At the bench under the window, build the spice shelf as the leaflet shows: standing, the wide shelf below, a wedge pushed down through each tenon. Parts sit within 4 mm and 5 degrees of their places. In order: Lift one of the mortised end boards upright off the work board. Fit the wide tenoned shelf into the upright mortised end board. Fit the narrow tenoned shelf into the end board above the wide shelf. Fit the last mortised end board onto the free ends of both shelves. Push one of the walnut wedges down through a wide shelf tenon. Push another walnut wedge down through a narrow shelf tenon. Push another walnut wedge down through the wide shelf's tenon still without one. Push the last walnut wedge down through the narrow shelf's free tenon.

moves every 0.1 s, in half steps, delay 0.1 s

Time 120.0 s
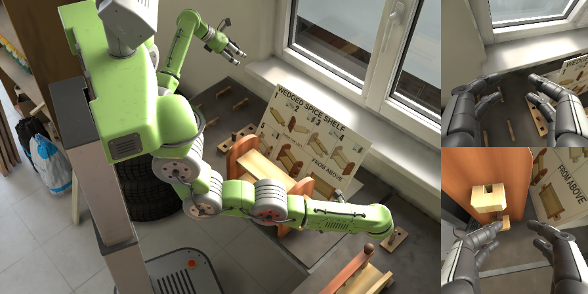C548 R575812458463573557583499555034t518475647i518526647m482540647r482466647e523749424 L506768608567572519537491407044t518530647i518470647m482470647r482530646e436757533

R539400565487516494500t500504500i500495500m500488500r500513500
R510404584489510493500m500487500r500506500
R487418597489502493500t500501500m500488500r500506500
R465436607491496493500t500505499i500492498m500493498r500507498
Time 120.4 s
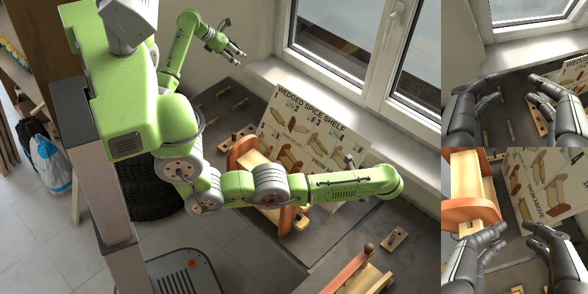C548 R582792473472580553588500547023t518481647i518520647m482526647r482477647e523741430 L506768608566572519537491407044t518530647i518470647m482470647r482530646e436756533

R453454611491492493500t500499500i500499500m500495500r500503500
R442472612491490491500t500499500i500501500m500498500r500501500
R438484612493488491500
R433498609493488491500
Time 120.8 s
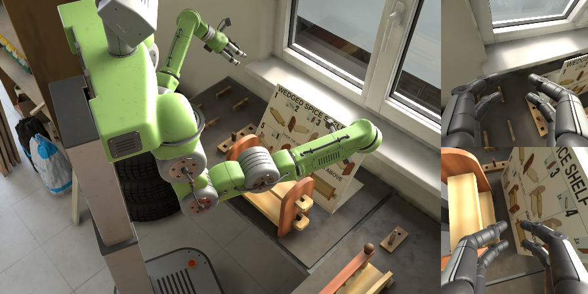C548 R573784494474585546586498551020t518481646i518517646m482520647r482481647e516737441 L505768609566572519537491407044t518530647i518470647m482470647r482530646e436756533

R429508608491488491500e470514551
R425520604489488493500e472520553 Le502502504
R426526600489486493500
R424532598489488493500
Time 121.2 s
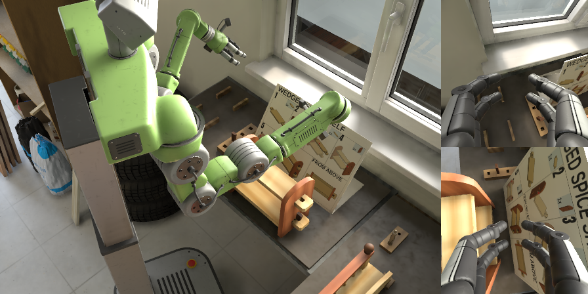C548 R559786517476590538581497559023t518480647i518519647m482520647r482481647e509740452 L505768609566572519537491407044t518530647i518470647m482470647r482530646e436757533

R422538596489490493500
R417544591487490492500
R415548585485492492500
R414552578485494494500
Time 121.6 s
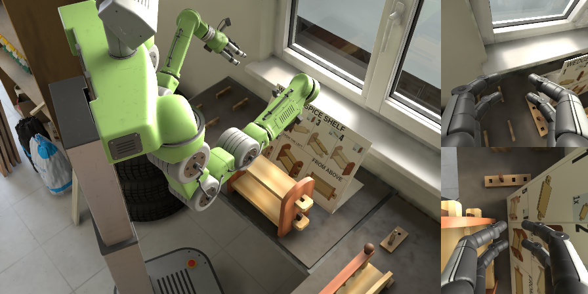C548 R542795537478594526575499566023t518480647i518519647m482519647r482481647e503742464 L505768609566572519537491407044t518530647i518470647m482470647r482530646e436757533

R411556574484496496500
R406558565486498496500
R405564555490500497500
R411574540499500494500
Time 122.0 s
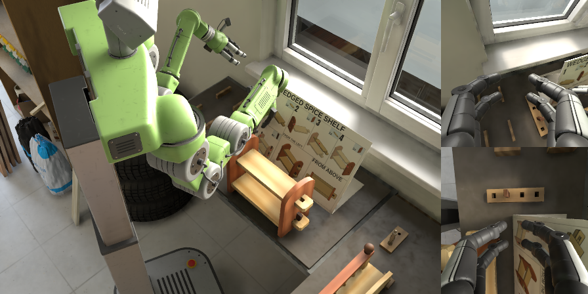C548 R520808554481597513573506568023t518480647i518519647m482519647r482481647e497742477 L505768609566572519537491407044t518530647i518470647m482470647r482530646e436757533

R420580527505500491500
R446578516507500493500
R473568509507500495500
R491556505504500498500
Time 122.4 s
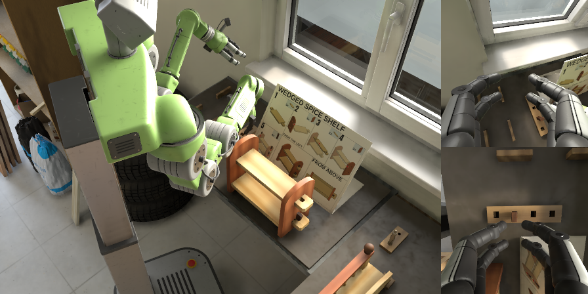C548 R507823560485598513573502568023t518480647i518519647m482519647r482481647e489748480 L505768609567572519537490407044t518530647i518470647m482470647r482530646e436757533

R498544504
R500524500
hold
hold
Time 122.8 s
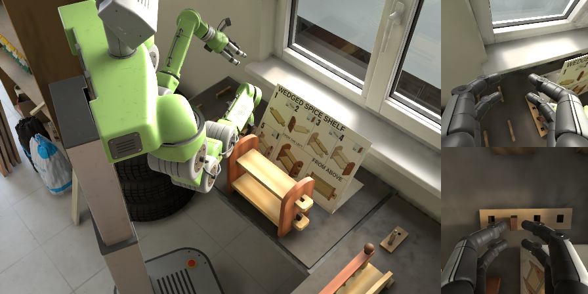C548 R506832562486598515573500568023t518480647i518519647m482519647r482481647e488751482 L506768609567572519537490407044t518530647i518470647m482470647r482530646e436757533

hold
hold
hold
hold
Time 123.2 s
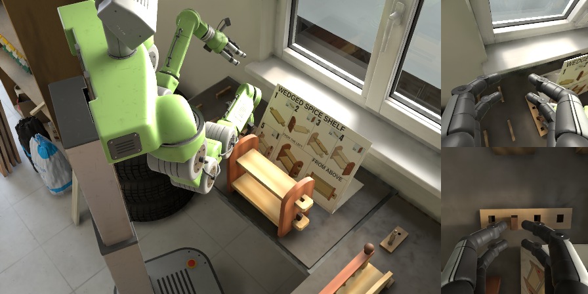C548 R506832561486598515573500568023t518480647i518519647m482519647r482481647e488751482 L505768609567572519537491407044t518530647i518470647m482470647r482530646e436757533

hold
R500498496
hold
hold
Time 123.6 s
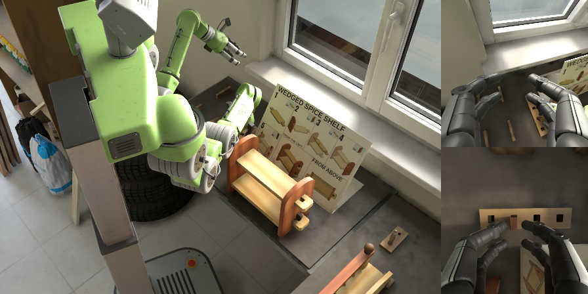C548 R506832561486598515573500568023t518480647i518519647m482519647r482481647e488751482 L505768609567572519537490407044t518530647i518470647m482470647r482530646e436757533

hold
R498500498t500505500i500495500m500494500r500505500
R496502498
Rt500505500i500495500r500505500
Rt500505500i500495500m500494500r500506500
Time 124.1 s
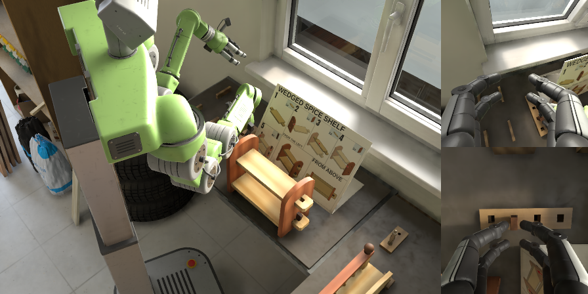C548 R506833561486598515573500568015t518485647i518516647m482515647r482485647e488751482 L505768609567572519537490407044t518530647i518470647m482470647r482530646e436757533

Rt500505500i500495500m500494500r500505500
Rt500505500i500495500m500494500r500505500
Rt500499500i500499500m500494500r500506500
Rt500499500m500494500r500506500
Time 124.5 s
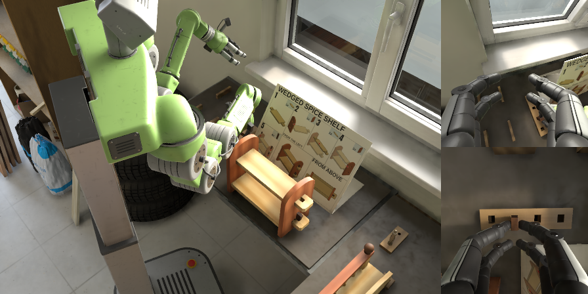C548 R505832561486598515573500568009t518488647i518513647m482510647r482489647e488752481 L505768609567572519537490407044t518530647i518470647m482470647r482530646e436757533

Rt500502499i500497499m500498499r500501499
Rt500514495i500483493m500486493r500514493
R498490496t500523489i500470484m500473482r500527483
R498480496t500528484i500462475m500466475r500535476
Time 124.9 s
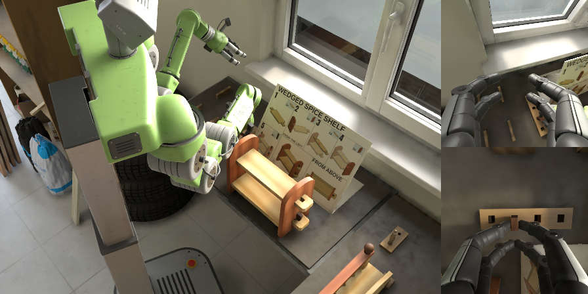C548 R505832561486598515573500568007t518489647i518512647m482505646r482494646e488752481 L505768609567572519537490407044t518530647i518470647m482470647r482530646e436757533

R500468498i500462475
R500460498i500461475
R507446495496498498500m500467477e502484500
R520432488491496493500e505476507
